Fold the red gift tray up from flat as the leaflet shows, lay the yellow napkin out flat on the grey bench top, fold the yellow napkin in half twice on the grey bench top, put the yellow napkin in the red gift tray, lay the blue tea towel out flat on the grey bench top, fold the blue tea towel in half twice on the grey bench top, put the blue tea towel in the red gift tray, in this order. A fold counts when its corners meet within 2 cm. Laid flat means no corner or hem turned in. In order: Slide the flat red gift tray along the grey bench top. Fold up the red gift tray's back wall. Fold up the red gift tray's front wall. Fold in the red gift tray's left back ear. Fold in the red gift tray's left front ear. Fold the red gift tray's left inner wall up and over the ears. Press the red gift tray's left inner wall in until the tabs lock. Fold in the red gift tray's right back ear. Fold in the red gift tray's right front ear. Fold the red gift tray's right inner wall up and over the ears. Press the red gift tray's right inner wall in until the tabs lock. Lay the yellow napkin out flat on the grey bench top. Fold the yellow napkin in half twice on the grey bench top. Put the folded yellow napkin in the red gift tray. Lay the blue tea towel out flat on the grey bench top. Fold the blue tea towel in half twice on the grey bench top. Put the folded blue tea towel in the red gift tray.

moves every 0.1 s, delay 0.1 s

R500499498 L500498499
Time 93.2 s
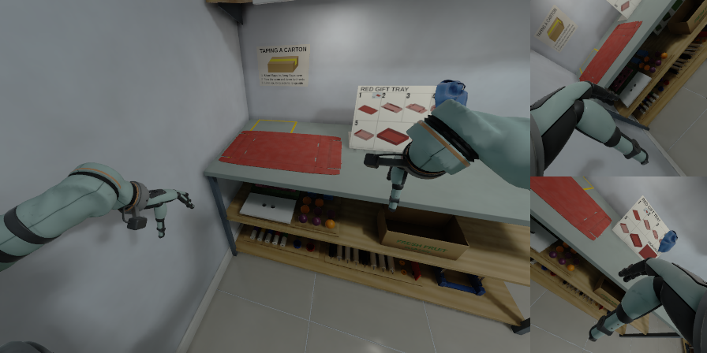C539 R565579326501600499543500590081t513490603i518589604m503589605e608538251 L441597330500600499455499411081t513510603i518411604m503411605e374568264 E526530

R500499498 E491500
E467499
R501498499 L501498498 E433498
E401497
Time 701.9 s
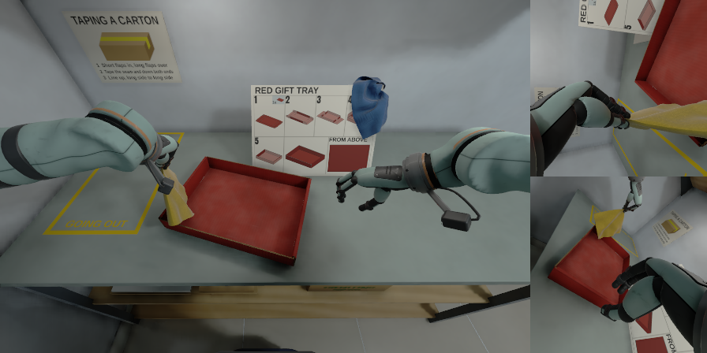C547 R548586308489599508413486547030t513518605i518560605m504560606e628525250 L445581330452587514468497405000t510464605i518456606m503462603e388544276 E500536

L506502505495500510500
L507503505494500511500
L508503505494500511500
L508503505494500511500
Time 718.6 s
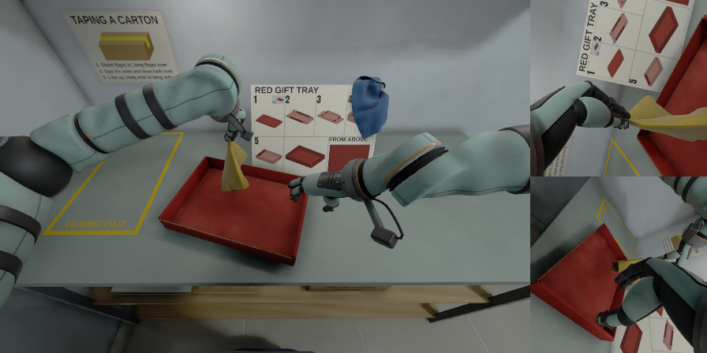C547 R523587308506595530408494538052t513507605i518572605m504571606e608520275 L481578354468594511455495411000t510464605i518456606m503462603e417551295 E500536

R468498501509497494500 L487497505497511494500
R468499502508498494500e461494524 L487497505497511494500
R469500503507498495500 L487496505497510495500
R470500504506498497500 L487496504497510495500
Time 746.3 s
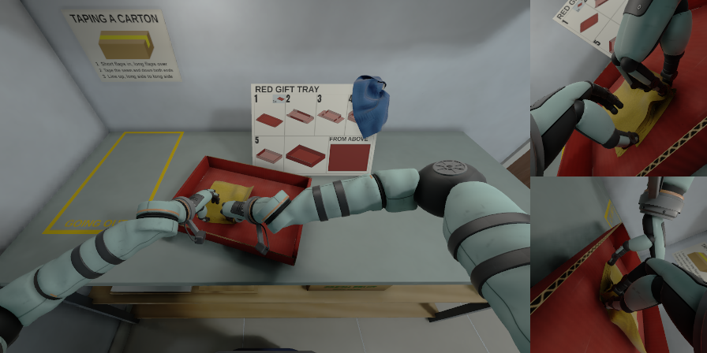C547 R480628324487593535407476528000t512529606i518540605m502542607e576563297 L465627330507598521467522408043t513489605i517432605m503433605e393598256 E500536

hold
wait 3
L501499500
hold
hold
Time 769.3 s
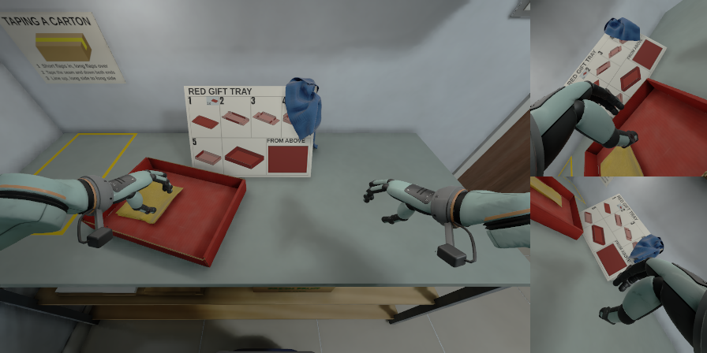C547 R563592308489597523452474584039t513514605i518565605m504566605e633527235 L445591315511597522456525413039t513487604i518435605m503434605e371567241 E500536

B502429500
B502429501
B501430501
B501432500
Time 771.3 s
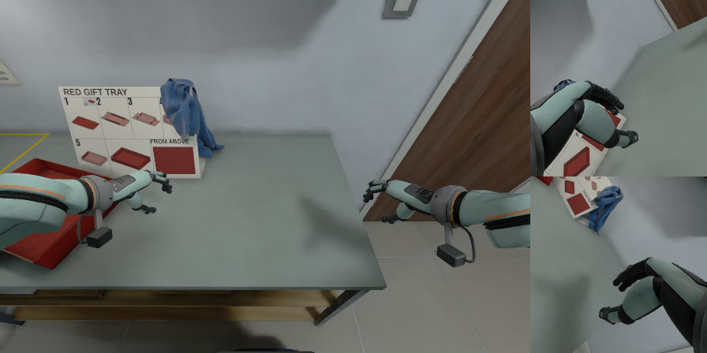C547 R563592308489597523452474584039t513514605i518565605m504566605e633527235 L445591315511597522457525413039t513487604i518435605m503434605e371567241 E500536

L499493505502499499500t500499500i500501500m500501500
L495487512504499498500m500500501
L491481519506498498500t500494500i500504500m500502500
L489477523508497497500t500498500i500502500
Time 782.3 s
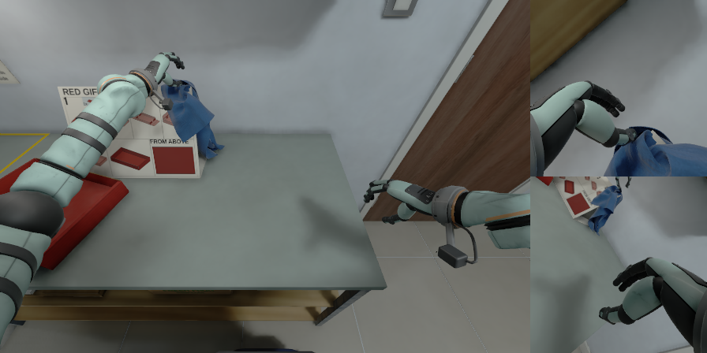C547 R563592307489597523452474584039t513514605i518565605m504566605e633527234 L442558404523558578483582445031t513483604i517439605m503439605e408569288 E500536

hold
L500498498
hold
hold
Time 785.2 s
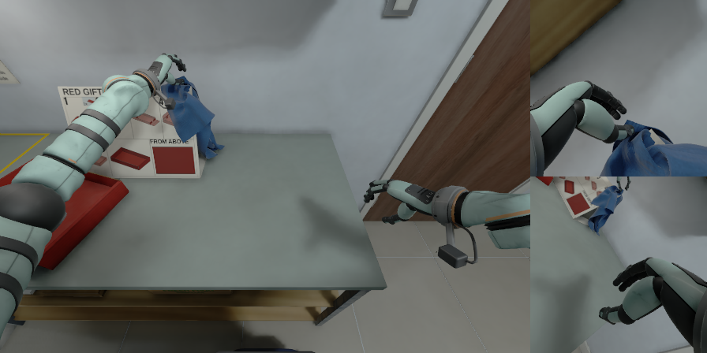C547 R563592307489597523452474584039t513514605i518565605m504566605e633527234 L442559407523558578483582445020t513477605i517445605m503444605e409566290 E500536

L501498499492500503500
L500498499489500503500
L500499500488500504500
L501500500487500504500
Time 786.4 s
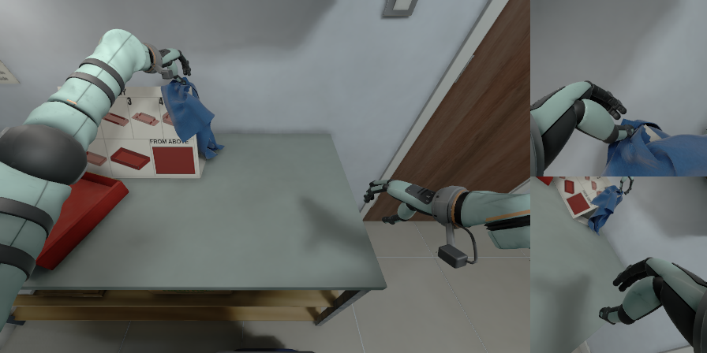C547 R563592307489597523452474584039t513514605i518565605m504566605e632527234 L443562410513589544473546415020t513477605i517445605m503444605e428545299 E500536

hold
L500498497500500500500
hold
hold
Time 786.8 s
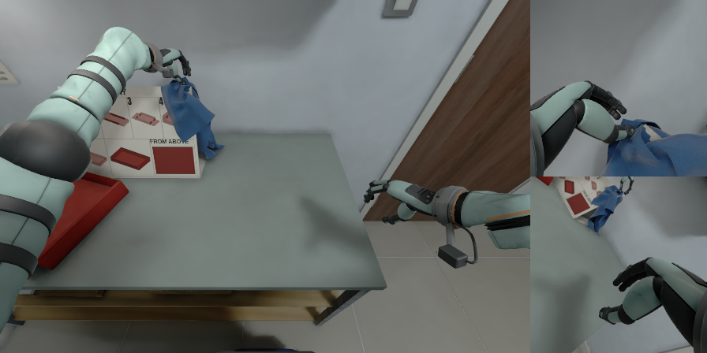C547 R563592307489597523452474584039t513514605i518565605m504566605e633527234 L443562410513589543474545415020t513477605i517445605m503444605e429545299 E500536

hold
hold
hold
L498499496
hold
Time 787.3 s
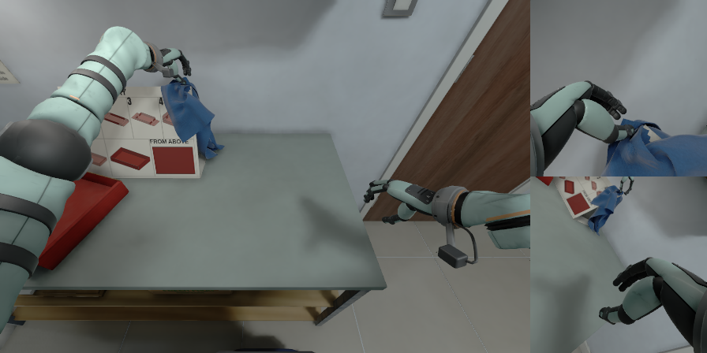C547 R563592307489597523452474584039t513514605i518565605m504566605e633527234 L443562410513589543474545415020t513477605i517445605m503444605e428545299 E500536

L499498496
hold
hold
hold
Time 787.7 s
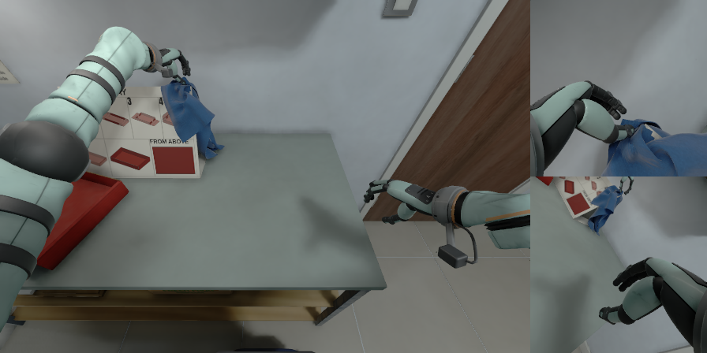C547 R563592307489597523452474584039t513514605i518565605m504566605e633527234 L443562410513589543474545415020t513477605i517445605m503444605e428545299 E500536

L498499497t500497500i500503500m500503500
L496499497t500495500i500506500m500505500
L497499496t500495500
L499499494t500495500i500506500m500505500
L499500494t500495500i500506500m500505500
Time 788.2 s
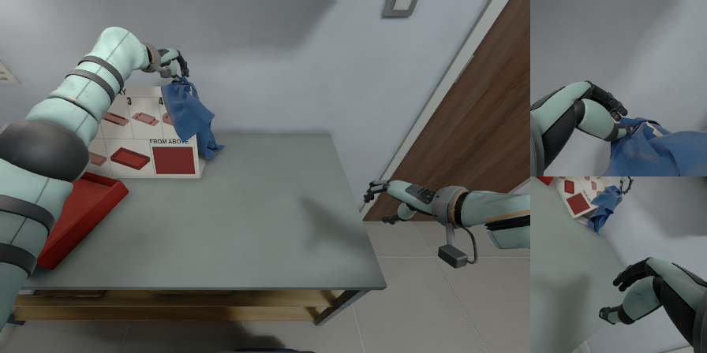C547 R563592307489597523452474584039t513514605i518565605m504566605e633527234 L442562409513589543474545415011t513472605i517450606m503449605e426546298 E500536

L498500495t500496500i500506500m500505500
Lt500495500i500506500m500505500
Lt500495500i500507499m500505500
Lt500495500i500506498m500505500
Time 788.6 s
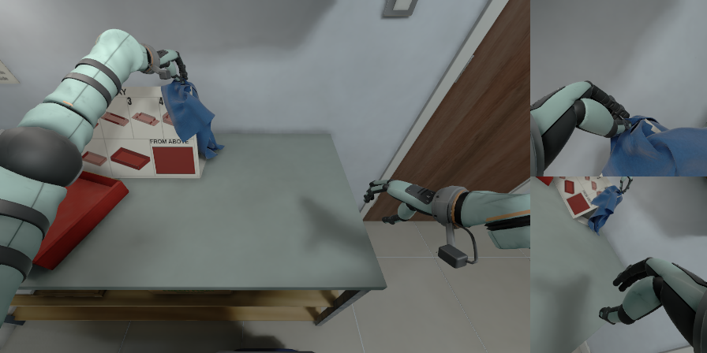C547 R563592307489597523452474584039t513514605i518565605m504566605e633527234 L442562409513589543474545415000t513468605i518456606m503454605e424547298 E500536

Lt500494500i500506498m500506500
Lt500496499m500507499
Lt501488496i499506497m500504497
Lt501480493i498511495m501507496
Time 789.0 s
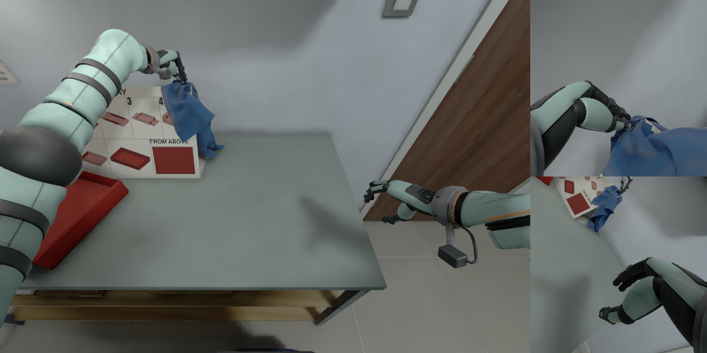C547 R563592307489597523452474584039t513514605i518565605m504566605e633527234 L442562409513589543474545415000t513469606i518459605m503458607e424547298 E500536

Lt502473490i498514493m501508495
hold
hold
hold
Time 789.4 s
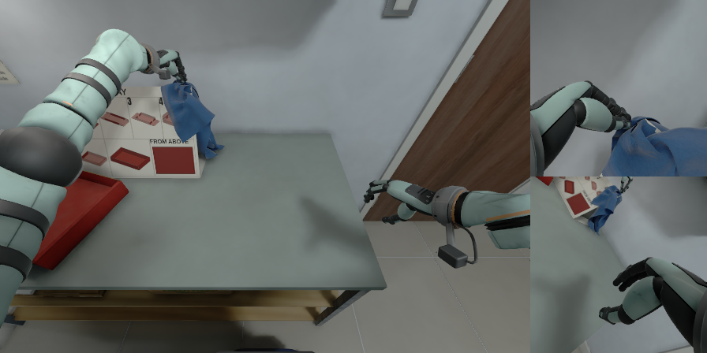C547 R563592307489597523452474584039t513514605i518565605m504566605e633527234 L442562409513589543474545415000t512466606i518459605m503456607e424547298 E500536

Lt503477490
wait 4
L500497497
L500495496i498515493
L500493495
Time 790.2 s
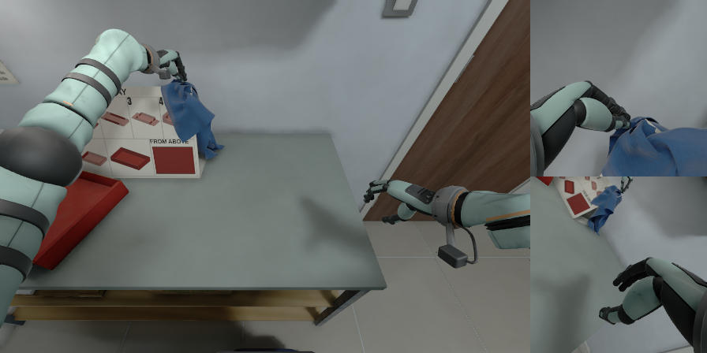C547 R563592307489597523452474584039t513514605i518565605m504566605e633527234 L442562409513589543474545415000t512466605i518459605m502457607e424547298 E500536

L499492495
L500491495
L501491495
L500492496
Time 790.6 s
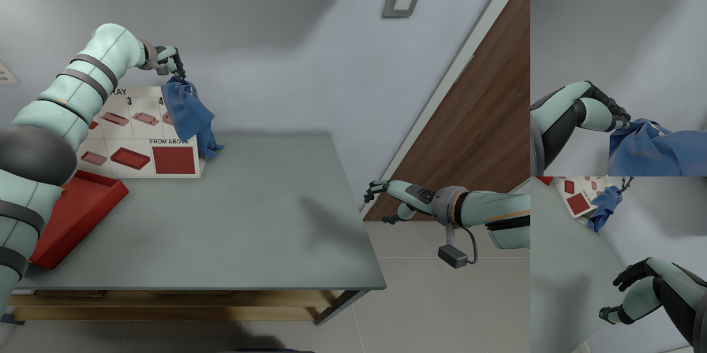C547 R563592307489597523452474584039t513514605i518565605m504566605e633527234 L442559408512589543474545415000t512466606i518460605m502457607e423546297 E500536

L499494497
hold
hold
L500498497
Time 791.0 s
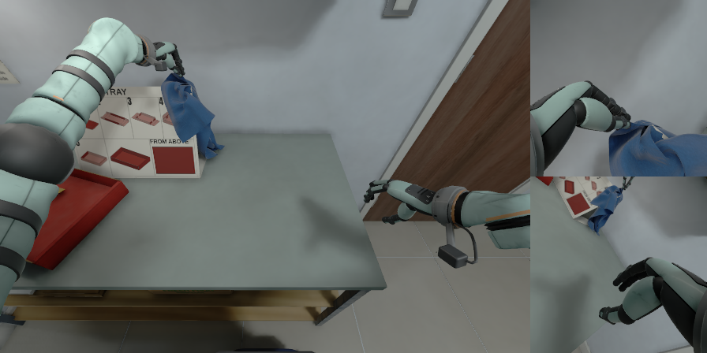C547 R563592307489597523452474584039t513514605i518565605m504566605e633527234 L442557407513589543474545415000t512466606i518460605m502457607e423545297 E500536

hold
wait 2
Lt502484493i499508496m501504496
Lt501498498i500494501m501496498
Lt501507499i500489500m501490499
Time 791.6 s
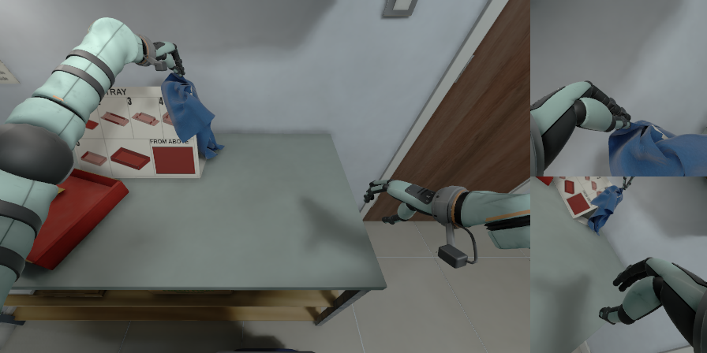C547 R563592307489597523452474584039t513514605i518565605m504566605e633527234 L442557407513589543474545415000t512466605i519459605m503456606e422545297 E500536

Lt501510499i499487500
Lt501510499i499490499m500493500
Lt500505500i499496500m500497500
Lm500499500
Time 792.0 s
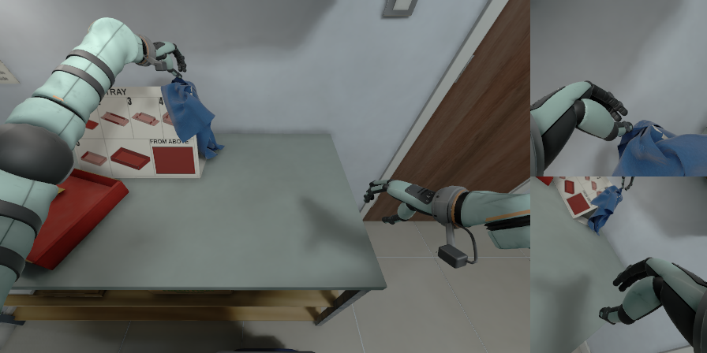C547 R563592307489597523452474584039t513514605i518565605m504566605e633527234 L442557407513589543474545415014t513473604i518447605m503447605e422545297 E500536

hold
Lt500499500
hold
L499501498
L499504498
L500505498
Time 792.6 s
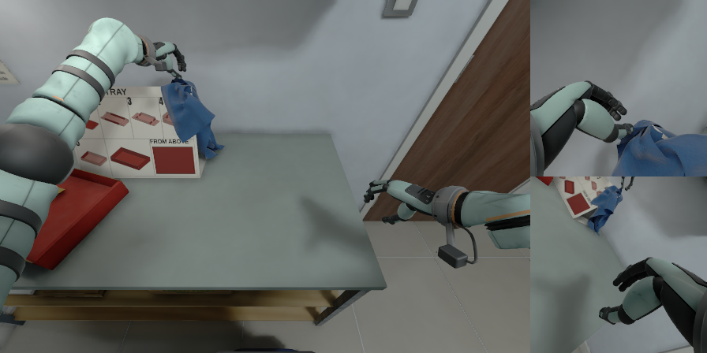C547 R563592307489597523452474584039t513514605i518565605m504566605e633527234 L442558407513589543474545415016t513475604i517446605m503446605e422546297 E500536

L501504499
L501503498
L501501498
hold
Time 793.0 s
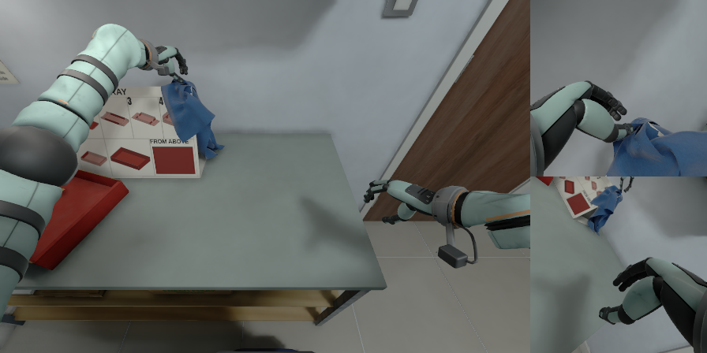C547 R563592307489597523452474584039t513514605i518565605m504566605e633527234 L442560408512589543474545415016t513475604i517446605m503446605e423547297 E500536

L500499497
hold
hold
L501494495t500504500i500497500m500497500
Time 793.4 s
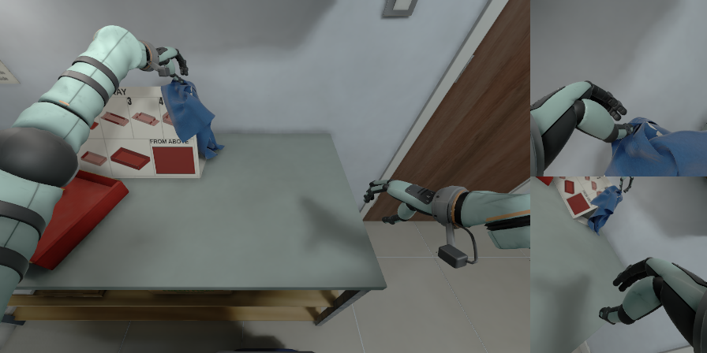C547 R563592307489597523452474584039t513514605i518565605m504566605e633527234 L442560408513589543474545415016t513475604i517446605m503446605e423547297 E500536

L504490491t500509500i500491500m500491500
L508490488500500501500t500514500i500486500m500486500
L512492486499499503500t500512500m500488500
L516497487498496506500
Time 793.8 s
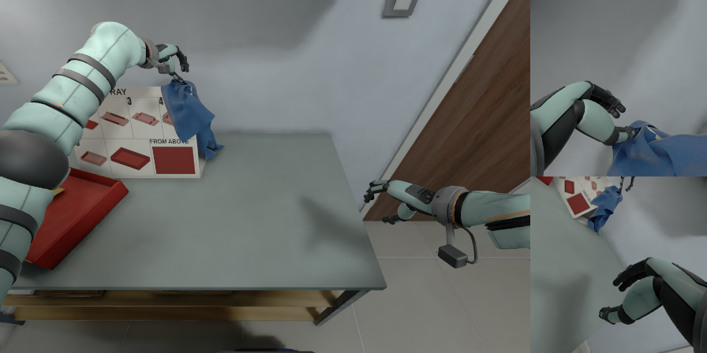C547 R563592307489597523452474584039t513514605i518565605m504566605e633527234 L445557405511590543474545414035t513484604i517436605m503436605e418547296 E500536

L519503488498494509500
L521506489498494511500
L522507490498494511500
L521508491498494511500e514495505
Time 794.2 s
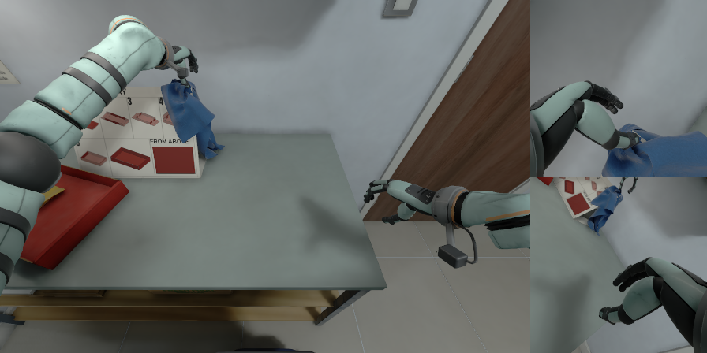C547 R563592307489597523452474584039t513514605i518565605m504566605e633527234 L453560400494591541475538411045t513489604i517432605m503432605e419547296 E500536

L520509491498494511500
L516511491497494511500
L512514493497494510500
L507518496497494509500
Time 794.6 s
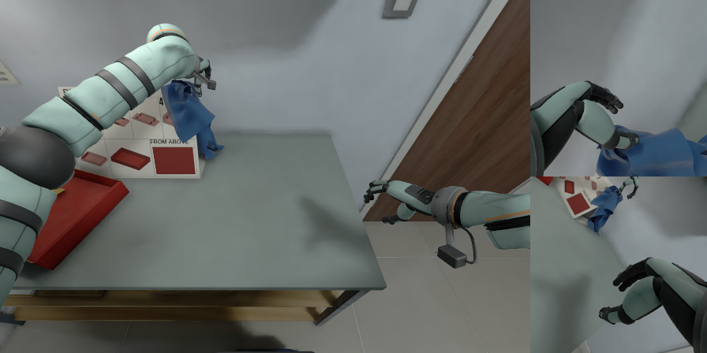C547 R563592308489597523452474584039t513514605i518565605m504566605e632527234 L460565397476590536478531408045t513490604i517432605m503431605e425547298 E500536

L503521497497495508500
L500522498497495508500
L498522499497495507500
L498521499498496506500
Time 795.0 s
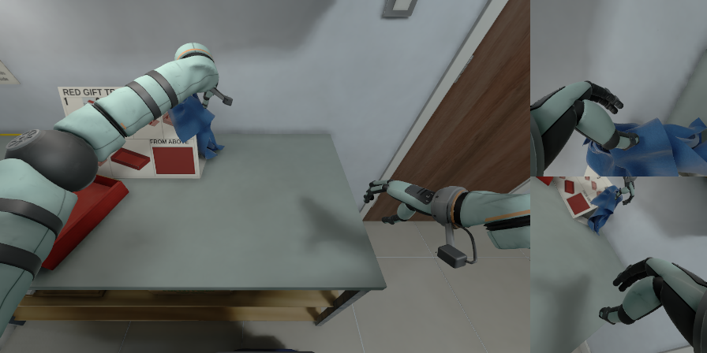C547 R563592308489597523452474584039t513514605i518565605m504566605e632527234 L461575397462587530482525405045t513490604i517432605m503431605e431550299 E500536

L496520500498496505500
L493520501499498503500
L491520500
L490516499500500500500
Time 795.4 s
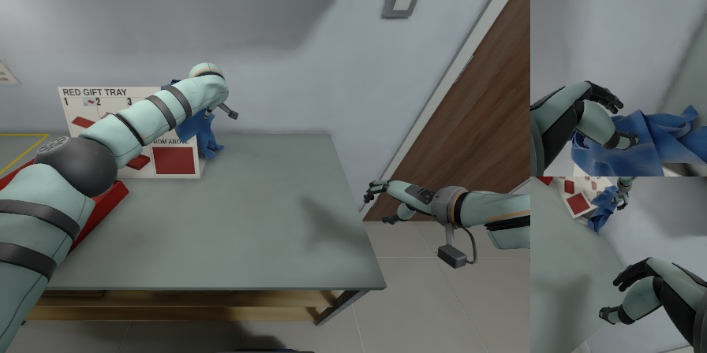C547 R563592308489597523452474584039t513514605i518565605m504566605e632527234 L459585397455585526485521404045t513490604i517432605m503431605e433554299 E500536

L492510499
L495504499
hold
hold
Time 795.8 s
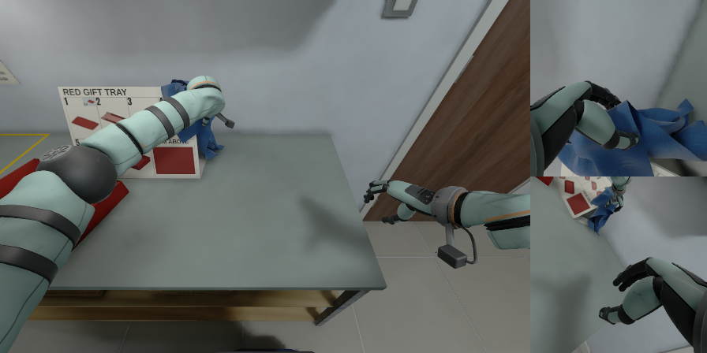C547 R563592307489597523452474584039t513514605i518565605m504566605e633527234 L456589398455585526485521404045t513490604i517432605m503431605e432556299 E500536

hold
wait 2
L499498500
hold
hold
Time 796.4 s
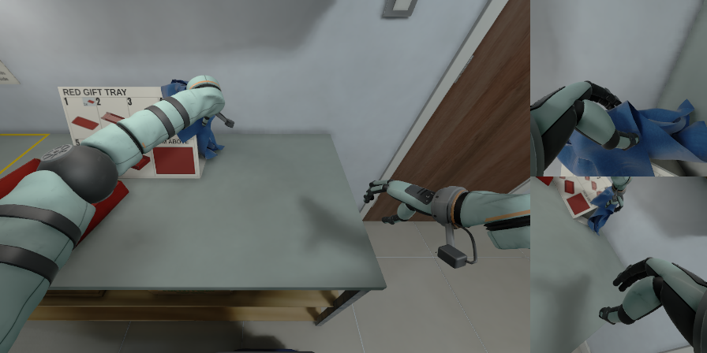C547 R563592308489597523452474584039t513514605i518565605m504566605e632527234 L456589398455586526485521404045t513490604i517432605m503431605e433556299 E500536

hold
L498498500t500494500i500505500m500505500
L498497501
Li500505500m500505500
Lt500496500i500505500m500505500
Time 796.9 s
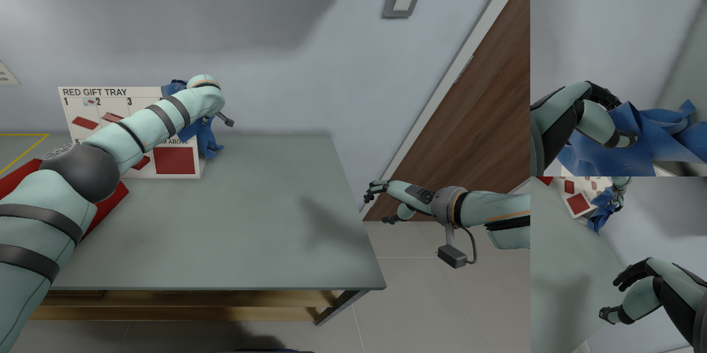C547 R563592308489597523452474584039t513514605i518565605m504566605e632527234 L456589399455585526485521404037t513485604i517436605m503436605e434555299 E500536

Lt500496500i500505500m500505500
Li500505500m500505500
Lt500496500i500505500m500505500
Lt500496500i500505500m500505500
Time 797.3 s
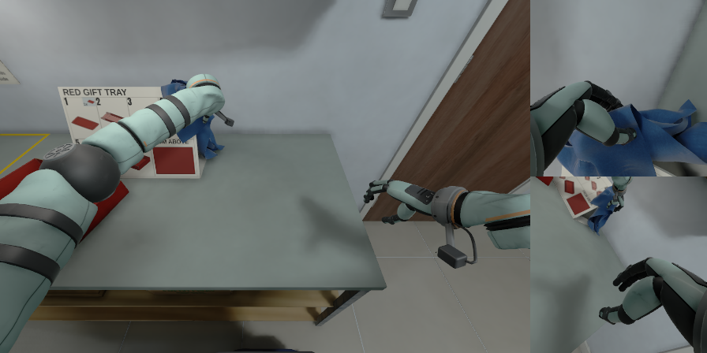C547 R563592308489597523452474584039t513514605i518565605m504566605e632527234 L456589399455585526485521404027t513481604i517442605m503441605e433555299 E500536

Lt500496500i500505500m500505500
Lt500496500i500505500m500505500
Lt500496500i500505500m500505500
Lt500496500i500505500m500505500
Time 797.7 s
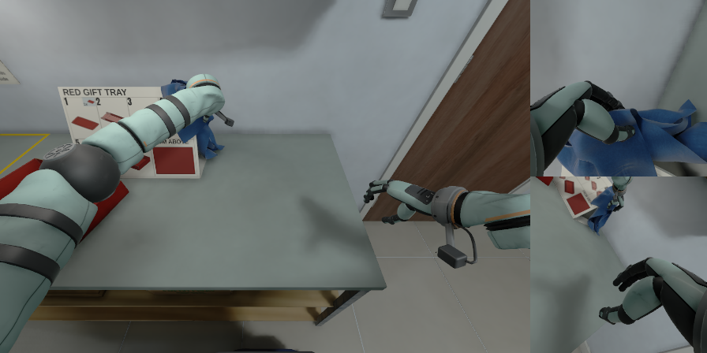C547 R563592308489597523452474584039t513514605i518565605m504566605e632527234 L456589399455585526485521404017t513477604i517448605m503447605e433555299 E500536

Lt500496500i500505500m500505500
Lt500495500i500506500m500505500
Lt499495500i500506500m500505500
Lt499495500i500506500m500505500
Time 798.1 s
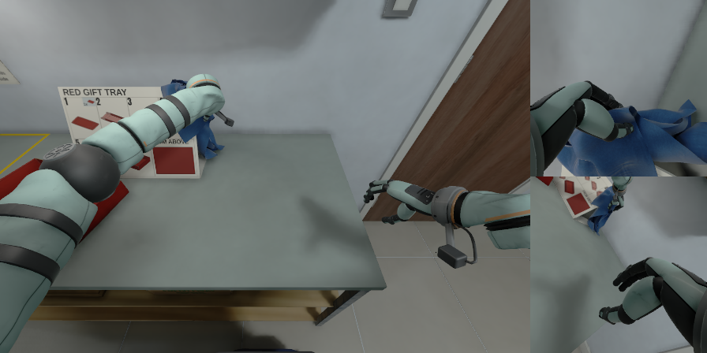C547 R563592308489597523452474584039t513514605i518565605m504566605e632527234 L456589399455585526485521404007t513472605i517454606m503453605e433555299 E500536

Lt500495500i501506499m500506500
Lt500495500i500506498m500506500
Lt500493499i500505498m500506499
Lt500492498i499506498m500503498
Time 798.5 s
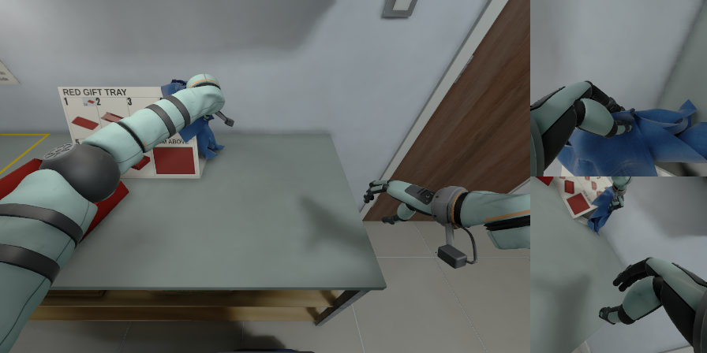C547 R563592308489597523452474584039t513514605i518565605m504566605e632527234 L456589399455585526485521404001t513471605i518457606m503457606e433555299 E500536

Lt501484494i499511495m501506496
Lt502477491i498516493m501508495
Lt502476490i497516492m501509495
hold
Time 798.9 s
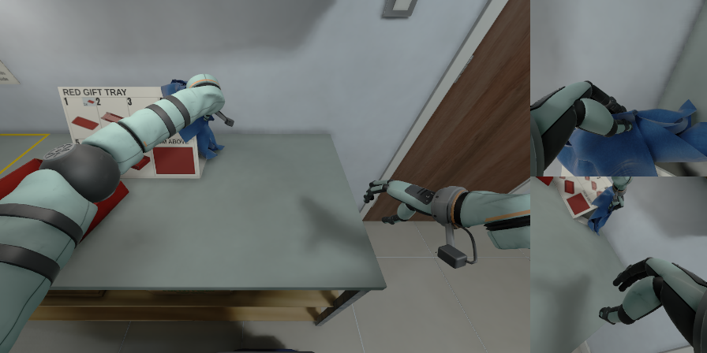C547 R563592308489597523452474584039t513514605i518565605m504566605e632527234 L456589399455585526485521404000t513470605i519459605m503457606e433555299 E500536

Li497516492
hold
hold
L499497498
L500495498
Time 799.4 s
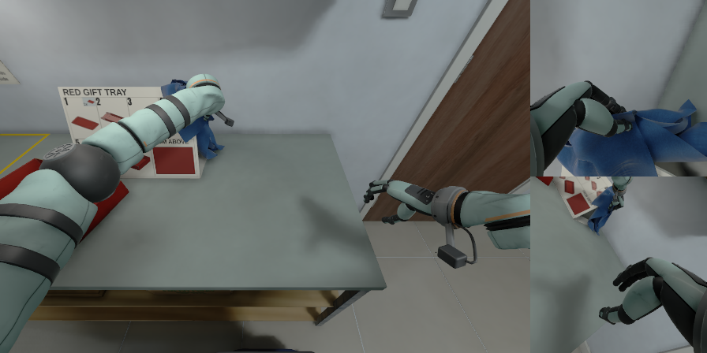C547 R563592308489597523452474584039t513514605i518565605m504566605e632527234 L456589399455585526485521404000t513470605i519459605m503457606e433555299 E500536

L500494498501500500500
L500493497501500499500
L501493497
L501493498501501500500
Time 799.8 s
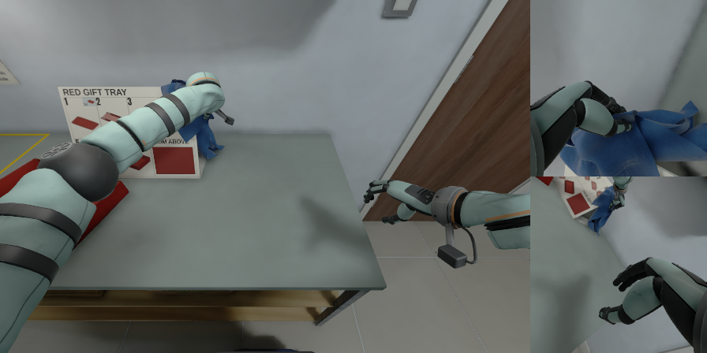C547 R563592307489597523452474584039t513514605i518565605m504566605e632527234 L456587399456586527485522404000t513470605i519459605m503457606e433555299 E500536

L501493498501501500500
L500493498501500499500
L500493498
L501493497
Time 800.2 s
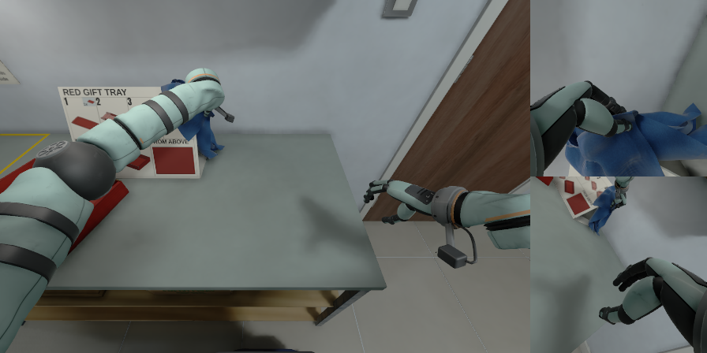C547 R563592308489597523452474584039t513514605i518565605m504566605e632527234 L457584398456585528484524404000t513470605i519459605m503457606e432554299 E500536

L501493497501501499500
L501493498
L500493498
L501493498501500500500
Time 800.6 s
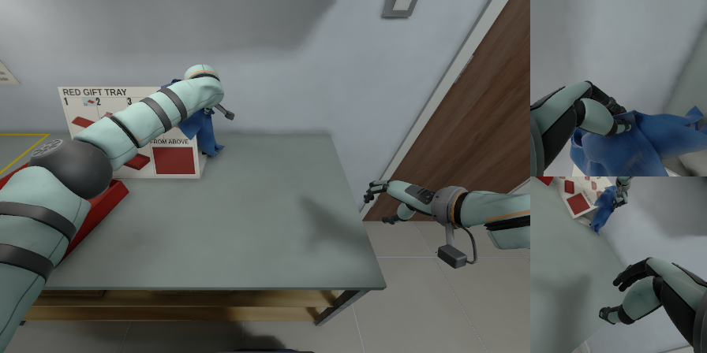C547 R563592308489597523452474584039t513514605i518565605m504566605e632527234 L458582398457586529484525404000t513470605i519459605m503457606e432553299 E500536

L501493498
L500493498501500499500
L500493498
L501493498e501495500
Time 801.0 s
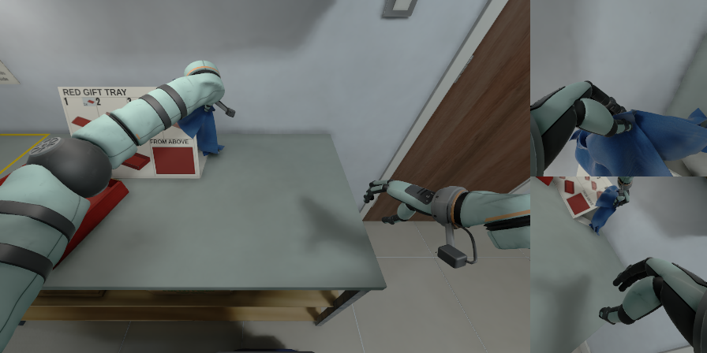C547 R563592308489597523452474584039t513514605i518565605m504566605e632527234 L459580398458586530484526405000t513470605i519459605m503457606e431552299 E500536

L501493498501500499500
L500493498
L501492498501501500500
L501493498501501500500
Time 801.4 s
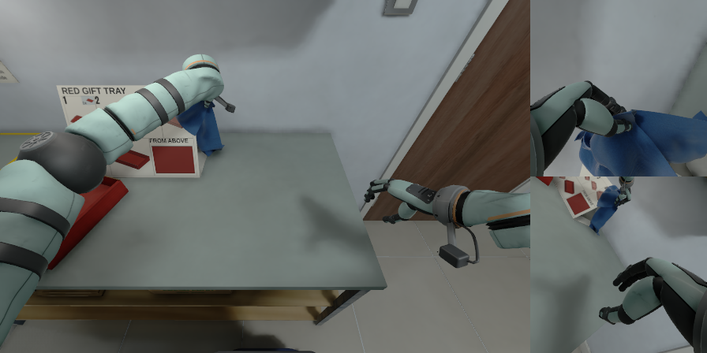C547 R563591307489597523452474584039t513514605i518565605m504566605e632527233 L459577398459586531484527405000t513470605i519459605m503457606e431550299 E500536

L500493498
L499493498501500499500
L500493498
L500493499
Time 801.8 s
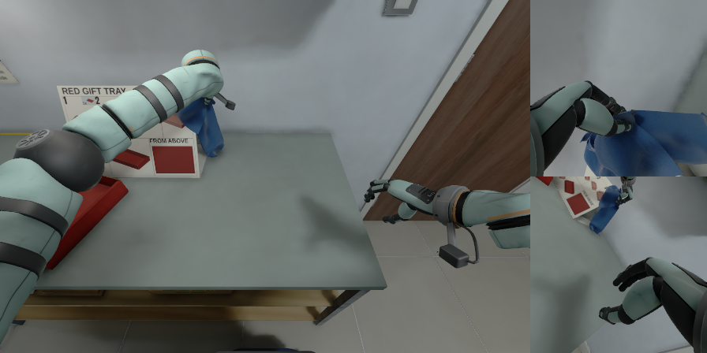C547 R563591307489597523452474584039t513514605i518565605m504566605e632527233 L460574398459585533483528406000t513470605i519459605m503457606e430549299 E500536

L499493499501501499500
L499493498
L499493498
L499493499501500500500
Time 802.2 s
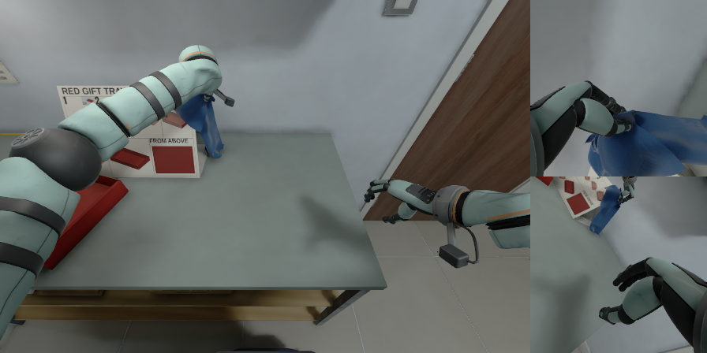C547 R563592307489597523452474584039t513514605i518565605m504566605e632527233 L460572398461585534483529406000t513470605i519459605m503457606e430549299 E500536

L499493499502500499500
L499492498
L499492498501501499500
L499492499
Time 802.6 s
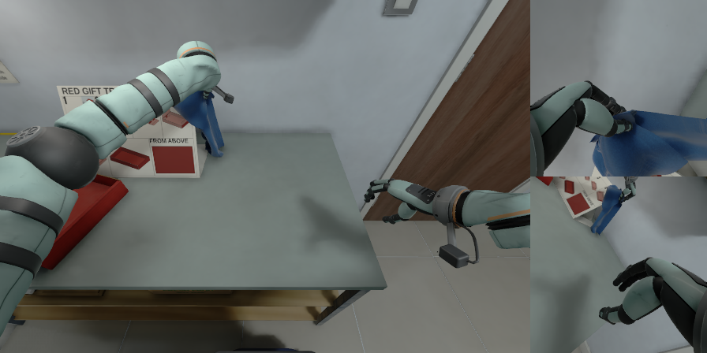C547 R563591307489597523452474584039t513514605i518565605m504566605e632527233 L460569398461585535483531406000t513470605i519459605m503457606e429548299 E500536

L499493499501501499500
L500493499502500499500
L499493498
L498493498501501500500
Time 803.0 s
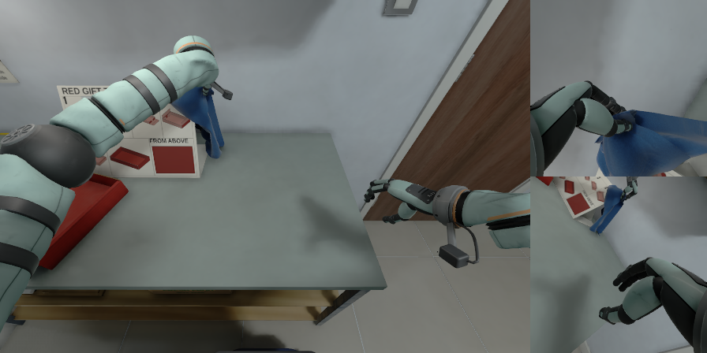C547 R563591307489597523452474584039t513514605i518565605m504566605e633527233 L461566398463585537483533407000t513470605i519459605m503457606e429547299 E500536

L498493499501501499500
L497493499502500499500
L497493499
L498493499501501499500
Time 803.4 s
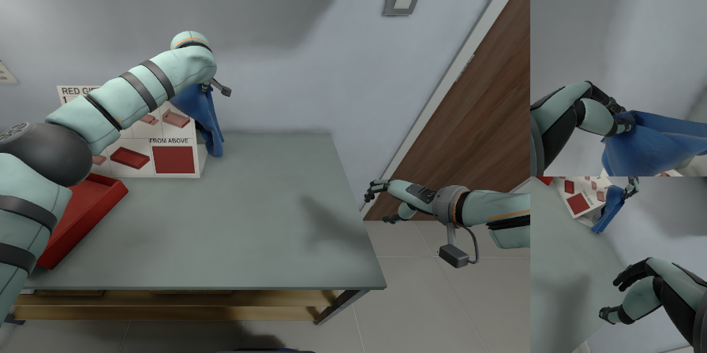C547 R563591307489597523452474584039t513514605i518565605m504566605e633527233 L460564398464585539482535408000t513470605i519459605m503457606e428546299 E500536

L498493499501501499500
L498493499
L498493499502500499500
L498493499
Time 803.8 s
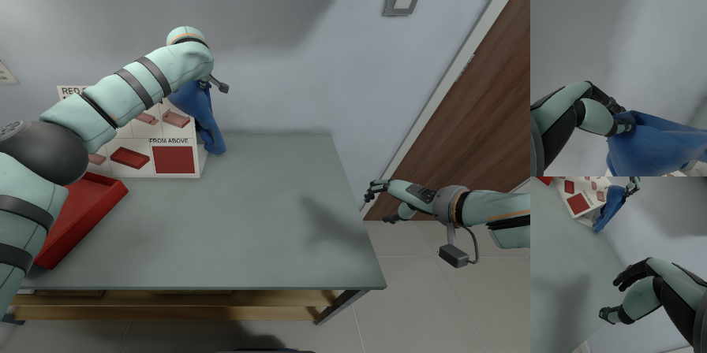C547 R563591307489597523452474584039t513514605i518565605m504566605e633527233 L460561399465584540482536409000t513470605i519459605m503457606e427545298 E500536

L498493499501501499500
L498493499
L498493499501501500500
L498493499502500500500
